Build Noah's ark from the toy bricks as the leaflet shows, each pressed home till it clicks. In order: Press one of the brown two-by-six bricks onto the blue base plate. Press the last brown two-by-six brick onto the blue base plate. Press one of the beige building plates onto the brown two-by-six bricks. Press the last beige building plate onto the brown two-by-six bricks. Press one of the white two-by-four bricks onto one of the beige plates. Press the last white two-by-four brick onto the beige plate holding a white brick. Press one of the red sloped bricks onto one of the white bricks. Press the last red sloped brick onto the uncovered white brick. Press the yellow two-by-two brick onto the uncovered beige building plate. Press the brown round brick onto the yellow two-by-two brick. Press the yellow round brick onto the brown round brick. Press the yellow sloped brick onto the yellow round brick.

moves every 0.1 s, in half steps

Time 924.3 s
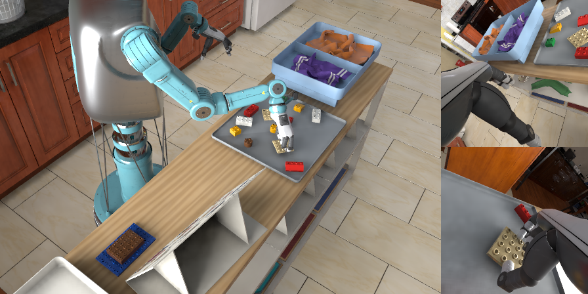C545 R569778537500600501527501404029t516517607i516578608m506543569e491737544 L504740629500600500406500466096t515512623i521394624m504394625e437746640

R452450468
R425468446m500500497e440542459
R404486429
R398496423500502502500m500500497
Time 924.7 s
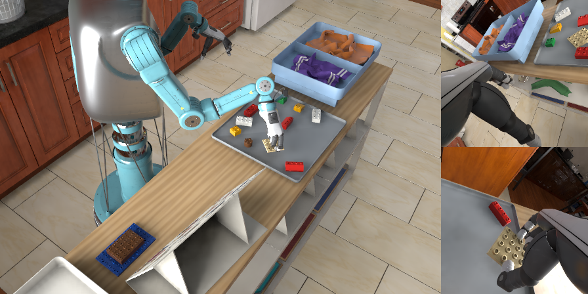C545 R556770528500600501527501404029t516517607i516578608m506544566e480744538 L504740629500600500406500466096t515512623i521394624m504394625e437746640

R394500419500508502500
R394498417500514502500
R390498417498520502500m500501499e414520458
R388498417498522502500e412514460
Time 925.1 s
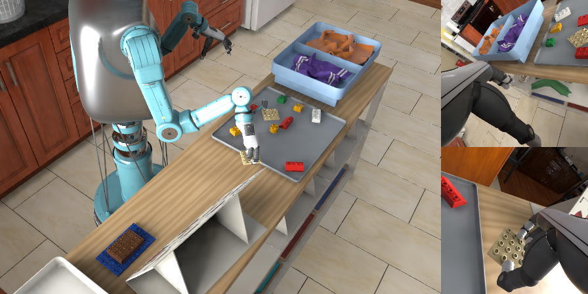C545 R534770511500600501519501402029t516517607i516578608m506544563e462750529 L504740629500600500406500466096t515512623i521394624m504394625e437746640

R390502417500522502500e410508466
R394504415500522502500e413502472
R398502415498524502500e419496476
R400500415498526502500e425492480
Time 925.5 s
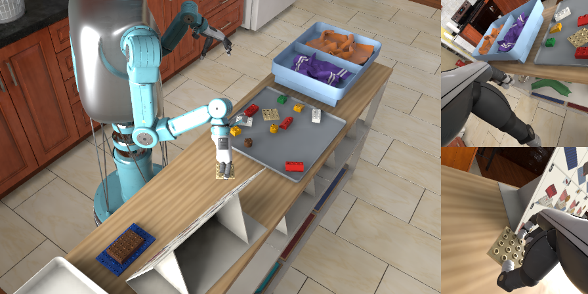C545 R511770493500600502503502400030t516517607i516578608m506544563e444751522 L504740629500600500406500466096t515512623i521394624m504394625e437746640

R404500413500526500500e429488481
R406500410500524500500e433486483
R401500409498524502500e428478465
R399500409498526502500t499505498m500501500e428472459
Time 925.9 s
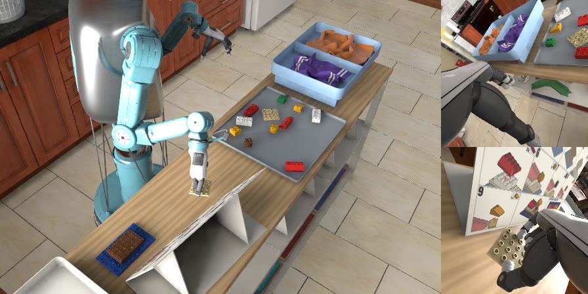C545 R491770475500600502485502401030t516517607i516578608m506544563e429748518 L504740629500600500406500466096t515512623i521394624m504394625e437746640

R401500409498526500500e437472473
R401504409500526500500e439468475
R401504409500524500500e438464469
R403502407498524500500e451466472
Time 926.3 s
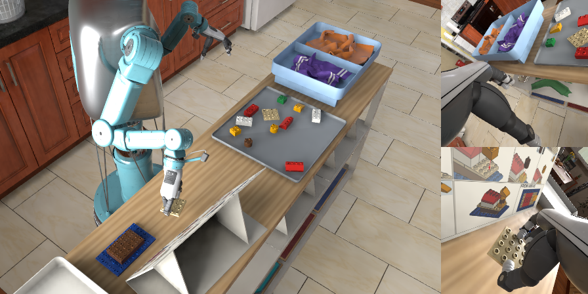C545 R473770458500600502469502405030t516517607i516579608m506545563e415741511 L504740630500600500406500466096t515512623i521394624m504394625e437746640

R407502406498524500500e465474480
R409502406498522502500e477478477
R409502404498520502500e481478473
R409504404498520500500e484478469
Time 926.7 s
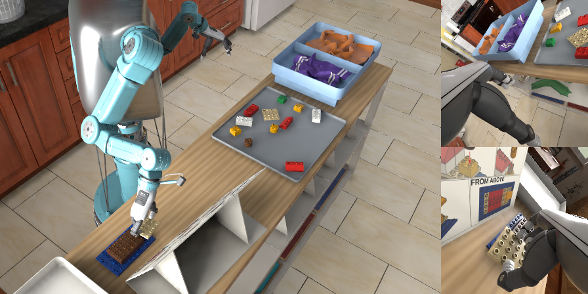C545 R451771436500600502452501412030t516517607i516579608m506545563e410736506 L504740629500600500406500466096t515512623i521394624m504394625e437746640

R420502416498516500500e489480471
R435502433498512500500e493482474
R454502452498508500500
R466502468500506502500
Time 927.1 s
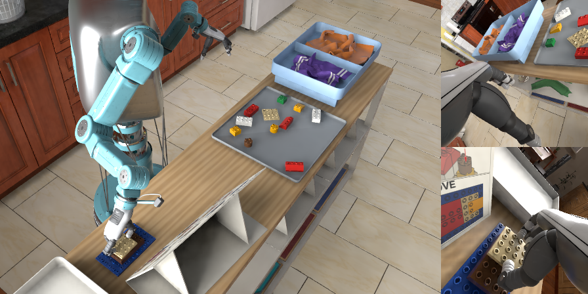C545 R437772421501600501444502417030t516517607i516579608m506545563e408732500 L504740629500600500406500466096t515512623i521394624m504394625e437746640

R483502483
R494500494
R498500500498500500500
hold
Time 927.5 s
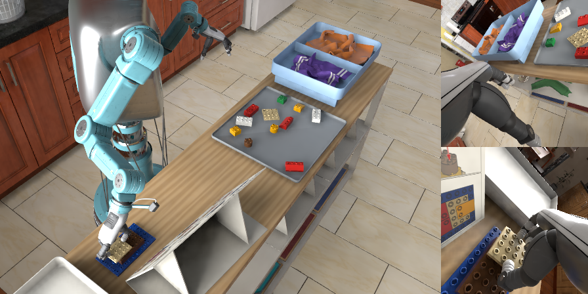C545 R435771418500600501443501418030t516517607i516579608m506545563e408731499 L504740629500600500406500466096t515512623i521394624m504394625e437746640

hold
R502506502t498504499
R502510504
R500512504498500500500
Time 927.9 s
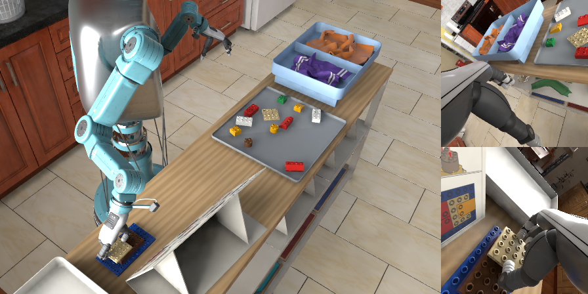C545 R435773419500600501443501418030t514517607i516578608m506545563e408732500 L504740629500600500406500466096t515512623i521394624m504394625e437746640

R500512502
R500510500
R500508500
hold
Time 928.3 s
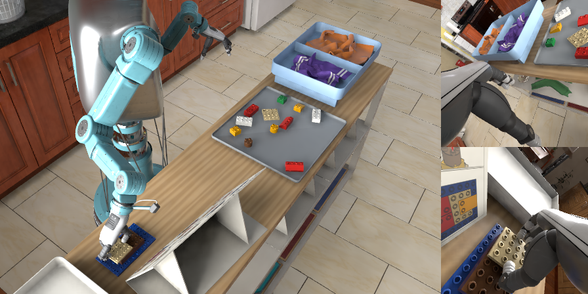C545 R435774419500600500443500418030t514516607i516578608m506545563e408732501 L504740630500600500406500466096t515512623i521394624m504394625e437746640

hold
R500504498500506500500
R498502496500508500500
R500502496500506500500
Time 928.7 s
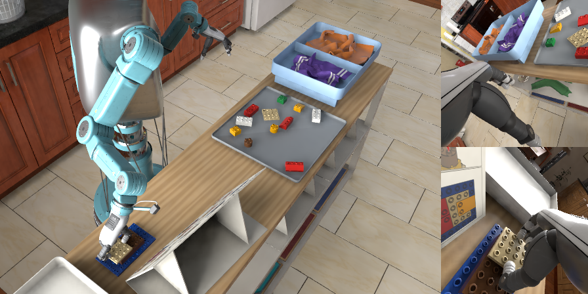C545 R435774419500600500440500420030t513516607i516578608m506545563e409733500 L504740630500600500406500466096t515512623i521394624m504394625e437746640

R502504500t501505499
hold
R502502504
R500502504
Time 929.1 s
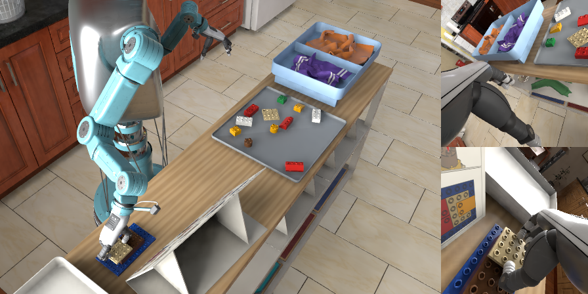C545 R435774419500600500440500420030t514516607i516578608m506545563e409733500 L504740629500600500406500466096t515512623i521394624m504394625e437746640

R498502502
R496504500
R496504498
R498504498
R500502498
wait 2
R500506498
R500512498
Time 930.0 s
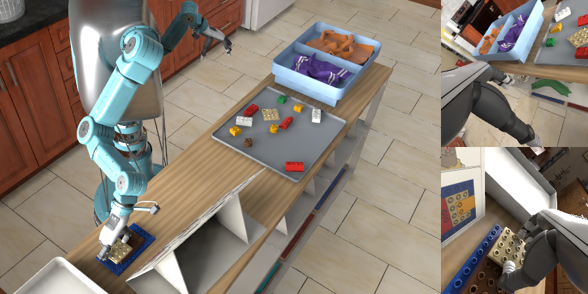C545 R435774419500600500440500420030t514516607i516578607m506545563e409733500 L504740630500600500406500466096t515512623i521394624m504394625e437746640

R498518500
R498524502
R498532502
R498540502t502506499
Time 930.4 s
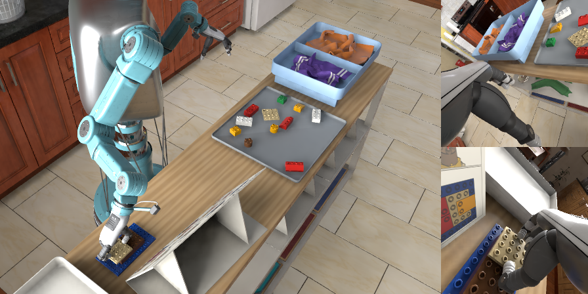C545 R435775419501600498440499420031t514516607i516578607m506545563e409733501 L504740630500600500406500466096t515512623i521394624m504394625e437746640

R498544504
R498546504504500500500
R496548502
R496546502
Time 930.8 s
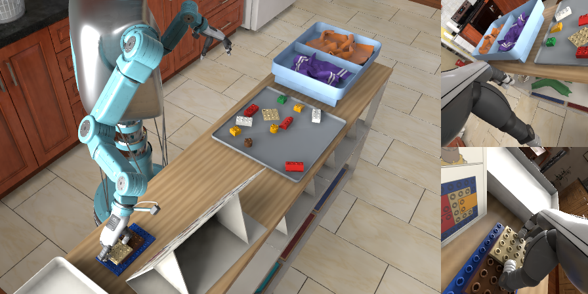C545 R435776419501600499440500420030t514518606i516580607m506545563e410733501 L504741630500600500406500466096t515512623i521394624m504394625e437746640

hold
hold
R498530500
R498518498502502502500
R498510496500502502500
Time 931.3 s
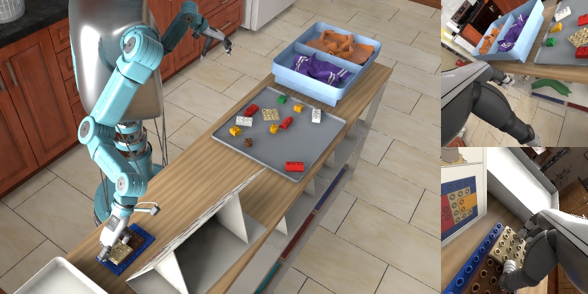C545 R435776419501600500440501420030t514517607i516579607m506545563e410733501 L504741630500600500406500466096t515512623i521394624m504394625e437746640

R498504496
hold
R500504498
hold
R500504500
hold
Rt501503500i500496500
Rt499500500i500499500
Rt500499500i500501501
Rt500498500i500502503
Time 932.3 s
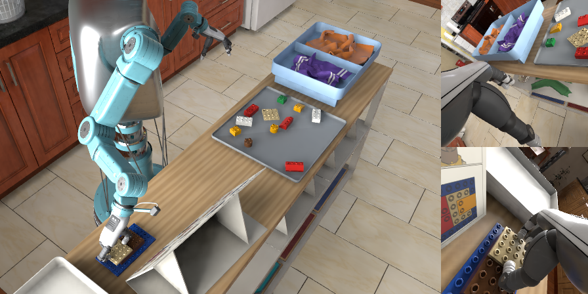C545 R435776419500600499440500420030t514517607i516579607m506545563e410733501 L504740629500600500406500466096t515512623i521394624m504394625e437746640

Rt500498501i500503504
Rt500498501
Ri499503504
Ri499504503
R500504500i499505503
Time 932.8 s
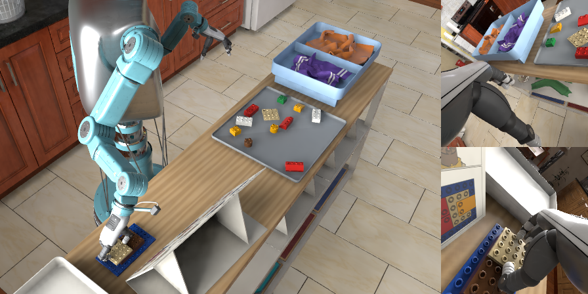C545 R435775419500600498440499420032t514515608i516579610m506545563e410733501 L504740630500600500406500466096t515512623i521394624m504394625e437746640

R500500500i499505503
R498494500i499505503
R498486500i500505502
R500486500i500503501
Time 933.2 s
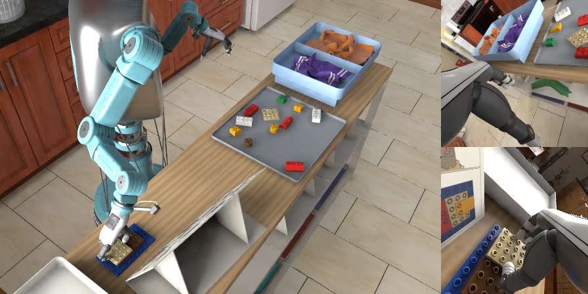C545 R435774419500600499439500420035t514515608i515584613m506545563e409733500 L504740629500600500406500466096t515512623i521394624m504394625e437746640

R502490500t500499501i500497497m500499505
Rt501499502i500496497m500498507
Rt501499501m500498507
Rm500500506
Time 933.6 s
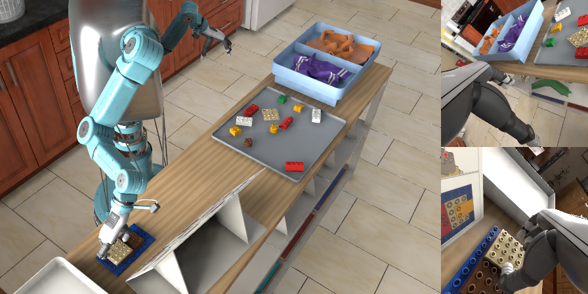C545 R435772419500600500440500420033t514514609i515581611m506544568e409733500 L504740629500600500406500466096t515512623i521394624m504394625e437746640

R500498500m500500504
R504484502500496500500m500500503
R512468509500490500500e484488497
R531470529500474500500
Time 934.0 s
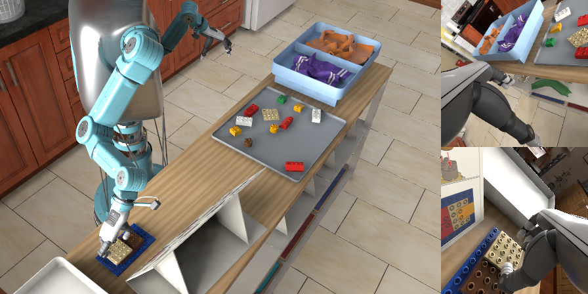C545 R436769419500600499442500418033t515514609i515581611m506543574e408732500 L504740629500600500406500466096t515512623i521394624m504394625e437746640

R552482550500456500500
R573492565500440500500
R583496570500430500500e459476526
R584498572502426500500e442444503
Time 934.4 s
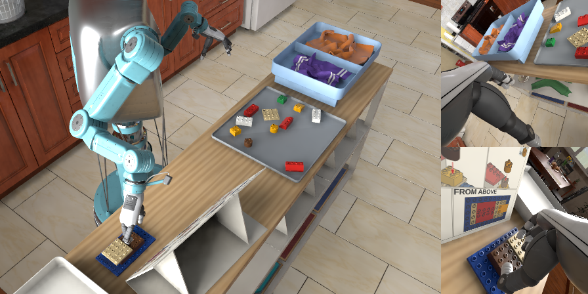C545 R450766432500600499478499402033t515514609i515581611m506543574e401729505 L504740629500600500406500466096t515512623i521394624m504394625e437746640

R576500570502426500500e441434491
R571502569502426498500e457444490
R569502565502426498500e474462493
R569498563502426498500e486474491
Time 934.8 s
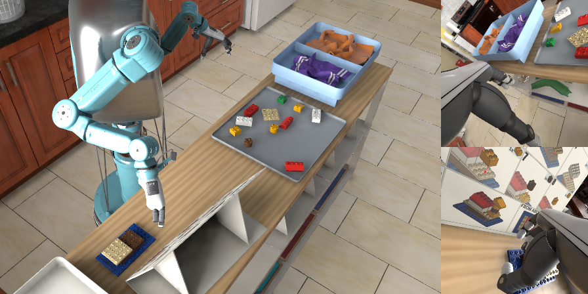C545 R465766446500600500531500405033t515514609i515581611m506543574e392718504 L504740629500600500406500466096t515512623i521394624m504394625e437746640

R567498561502424500500e491472478
R567500559502424500500e492462460
R565500557502424500500
R563500557502426498500
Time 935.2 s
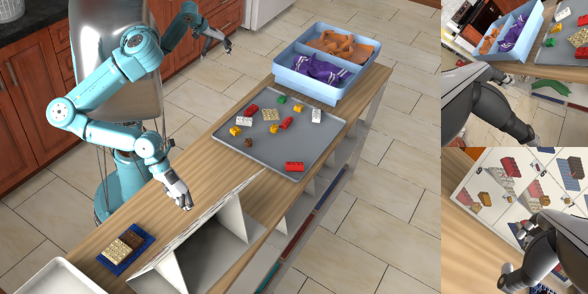C545 R479766458499600500575501434033t515514609i515581611m506543574e391711496 L504740629500600500406500466096t515512623i521394624m504394625e437746640

R563500557502426498500e523464435
R565502557502426500500e533492444
R565502557500424500500e546516454
R565502557500426500500e554532461
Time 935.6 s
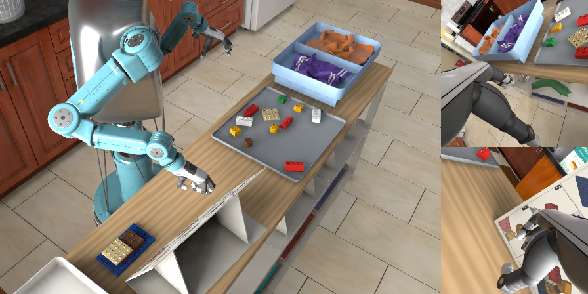C545 R492766471499600500598501482033t515514609i515581611m506543574e398709485 L504740629500600500406500466096t515512623i521394624m504394625e437746640

R563502559500426500500e562540465
R563500561500426500500e570542467
R563498565500424500500e582528456
R561498567500424500500
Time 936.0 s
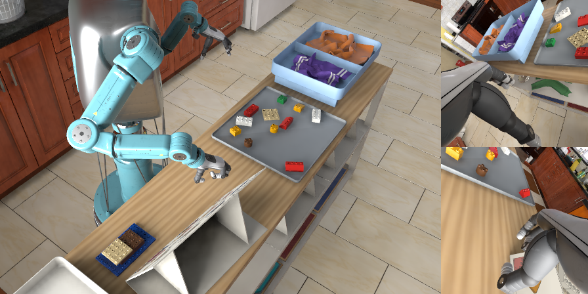C545 R505766484499600499593501536033t515514609i515581611m506543574e413716477 L504740629500600500406500466096t515512623i521394624m504394625e437746640

R559500569502426500500
R558500573502426500500
R558500577500426500500
R558500579500426500500
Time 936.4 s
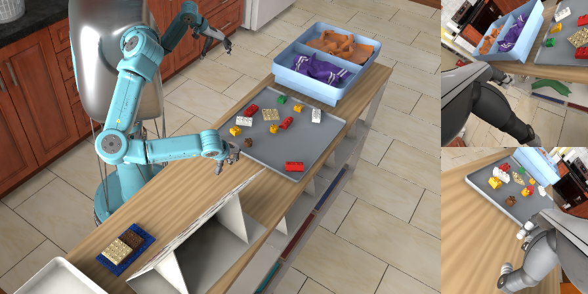C545 R517767499499600499561501579033t515514609i515581611m506543574e435714465 L504740629500600500406500466096t515512623i521394624m504394625e437746640

R558500581500428500500
R554502577502436500500
R550504574502442500500
R550504572500448498500
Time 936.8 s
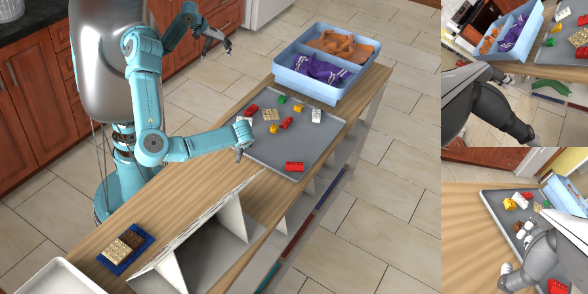C545 R528767515499600499518501598033t515514609i515581611m506543574e463711463 L504740629500600500406500466096t515512623i521394624m504394625e437746640

R550502576500458498500e596528547
R550502584502466500500e582560572
R553500604502476500500e580564588
R560500621e581550594
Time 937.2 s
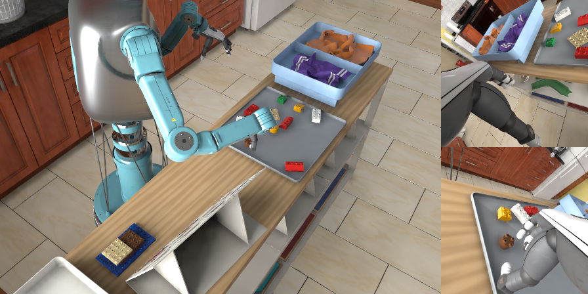C545 R539768533499600499492501600033t515513609i515581611m506543574e482720477 L504740629500600500406500466096t515512623i521394624m504394625e437746640

R560498631e577538600
R559500633
R558502631
R558506629
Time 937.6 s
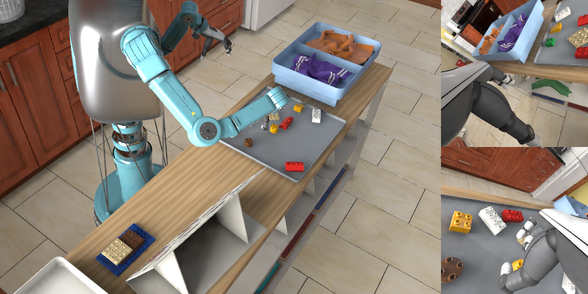C545 R551768560499600499490501600033t515513609i515581611m506543574e498726499 L504740629500600500406500466096t515512623i521394624m504394625e437746640

R552506618
R545504600
R534502576
R525502555
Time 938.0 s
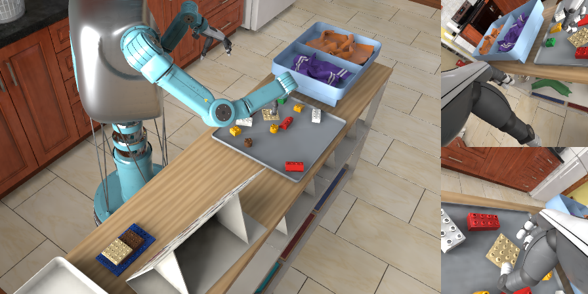C545 R561769581499600499491501600033t515513609i515581611m506543574e508723519 L504740630500600500406500466096t515512623i521394624m504394625e437746640

R514502531
hold
hold
hold
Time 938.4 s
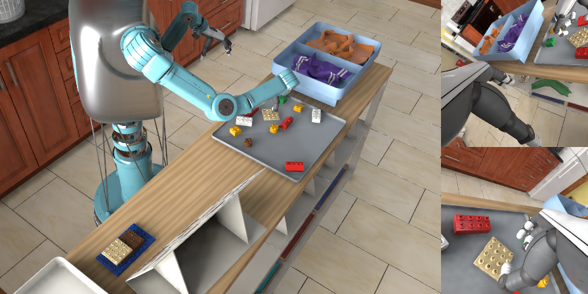C545 R562769585500600499491501600033t515513609i515581611m506543574e509722523 L504740629500600500406500466096t515512623i521394624m504394625e437746640

R500512498
R500524496
R500536496
R498540496
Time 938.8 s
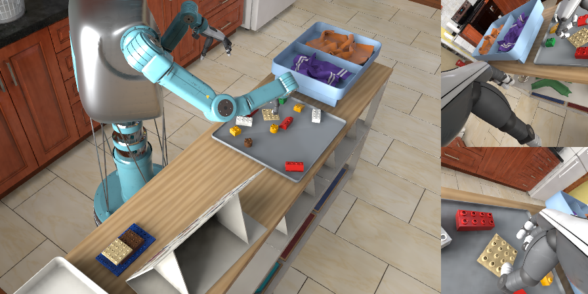C545 R562774584500600499491501600033t515513609i515581611m506543574e508723524 L504740629500600500406500466096t515512623i521394624m504394625e437746640

R498540498
R500532500
R500524500
R502516500
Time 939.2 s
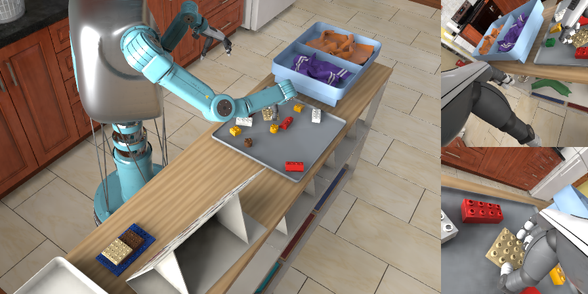C545 R562780584500600499491501600033t515513609i515580610m506543574e507725525 L504740629500600500406500466096t515512623i521394624m504394625e437746640

R500510498
hold
hold
Rt501506498i501495498
hold
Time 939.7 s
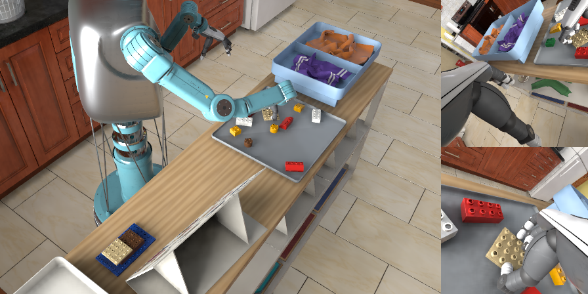C545 R562781585500600500491500600032t515514608i515579609m506543574e507725525 L504740629500600500406500466096t515512623i521394624m504394625e437746640

hold
R500506498t501501500i500499500
Rt501503500i500497500m500500498
Rt501506500i501494500m500500497
Rm500500497
R500504498t501506499i501494499m500500497
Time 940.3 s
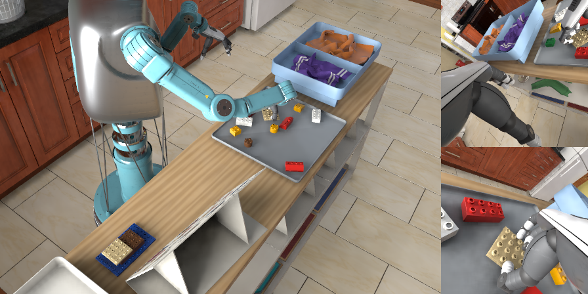C545 R562781584500600500491500600030t515516608i517578608m506543571e507725525 L504740629500600500406500466096t515512623i521394624m504394625e437746640

R498496498i500494499m500500497
R496484496m500500497
R491460488
R481446473m500500497
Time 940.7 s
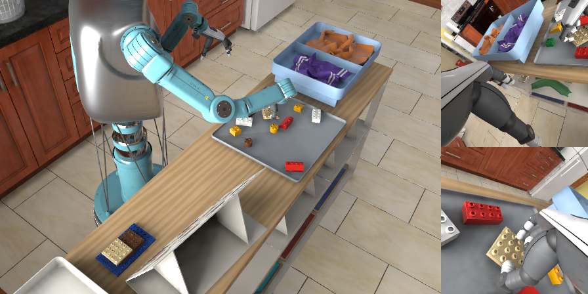C545 R561777583500600499491501600029t516516608i516578609m506543568e507725523 L504740629500600500406500466096t515512623i521394624m504394625e437746640

R459456436
R435476401m500500497
R422488380
R416490374m500501498
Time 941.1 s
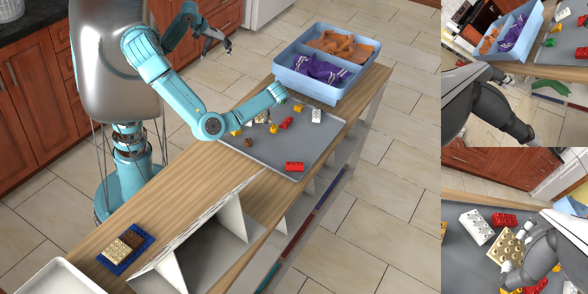C545 R552771569501600499491501600029t516516608i516578609m506543565e497728501 L504740629500600500406500466096t515512623i521394624m504394625e437746640

R414492372
R414494372
R418494376
R422496380
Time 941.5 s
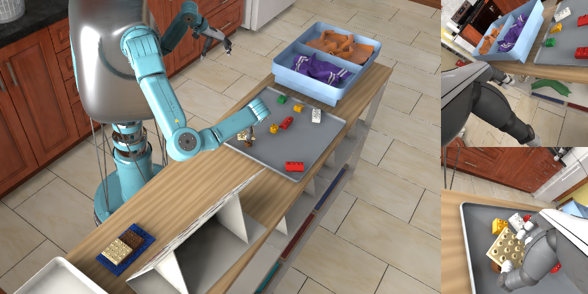C545 R532769539501600499491501600030t516516608i516578609m506544563e479721475 L504740629500600500406500466096t515512623i521394624m504394625e437746640

R424496386e402456429
R425496390e394476453
R420498388e386482467
R414500382e381484480
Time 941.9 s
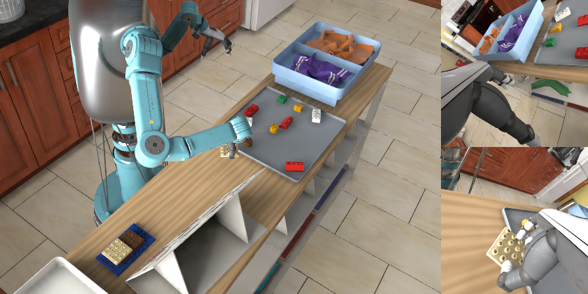C545 R516768516501600500491500600030t516516608i516578609m506544563e457713464 L504740629500600500406500466096t515512623i521394624m504394625e437746640

R406502376e377484492
R402502375
R400500375
R400500375
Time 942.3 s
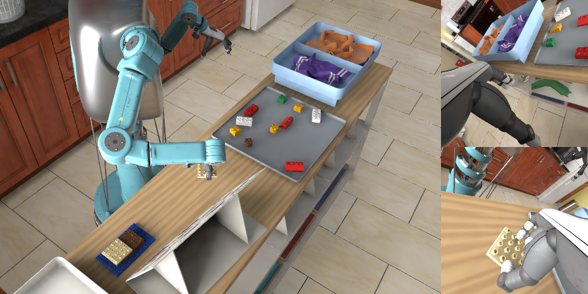C545 R496768491501600500491500600030t516516608i516578609m506544563e433710464 L504740629500600500406500466096t515512623i521394624m504394625e437746640

R410500388498514502500e413504532
R428504415498542502500
R447506440498568502500e421530560
R458504454498580502500e429536568
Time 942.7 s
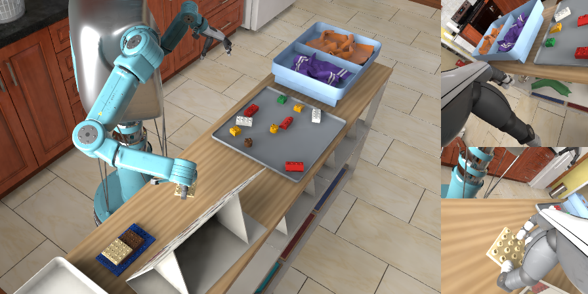C545 R481768472500600499518501598030t516516608i516578609m506544563e415712472 L504740629500600500406500466096t515512623i521394624m504394625e437746640

R466502464500582500500
R468502467500582500500
R470502467500582500500
R470502469500582500500
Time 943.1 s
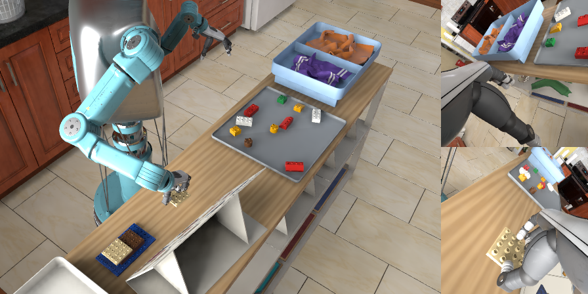C545 R475768466500600499564501576030t516516608i516578609m506544563e403717486 L504740629500600500406500466096t515512623i521394624m504394625e437746640

R473502471498582500500
R475500471498582500500
R475500471500582500500
R473502473500582500500e467496560
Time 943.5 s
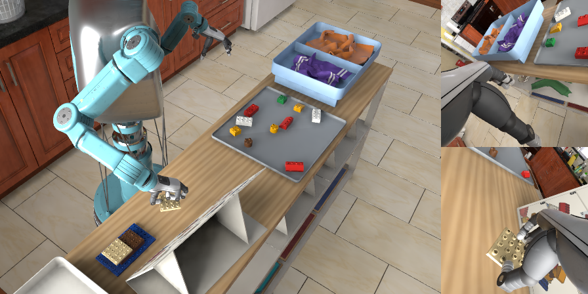C545 R469768459499600500598501520030t516516608i516578609m506544563e395719499 L504740629500600500406500466096t515512623i521394624m504394625e437746640

R473504473500582500500t499505499i501494498m500501499e458468542
R471502471500582500500e455448524
R471502471500582500500e463448516
R475502473500582500500e475466515
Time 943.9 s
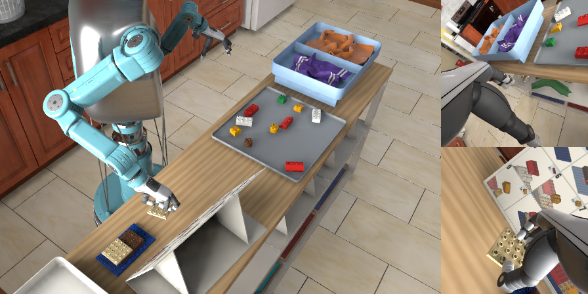C545 R463769453498600500592502461030t515516608i516577608m506545563e386710506 L504740629500600500406500466096t515512623i521394624m504394625e437746640

R477502475500582498500e489486515
R477500475500582498500e497500512
R475498473500582500500e502506504
R473500471498584500500e508508492
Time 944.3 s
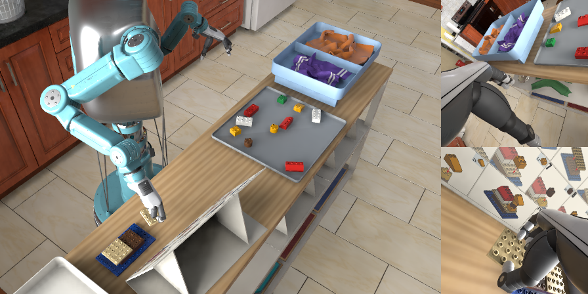C545 R458769447499600502555502417030t515516608i516577608m506545563e385709508 L504740629500600500406500466096t515512623i521394624m504394625e437746640

R470502469498584500500e511502473
R470502469500582500500e518506463
R468502467500582502500e531536474
R468502467500584502500e545562486
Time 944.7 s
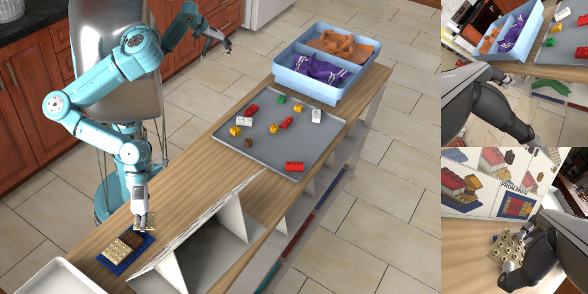C545 R451769441500600501499501400030t515516608i516577608m506545563e389712503 L504740629500600500406500466096t515512623i521394624m504394625e437746640

R470502469500580500500e551562483
R473502471500568502500e543542476
R477504475500552502500e533520470
R483502481500538502500e523510475
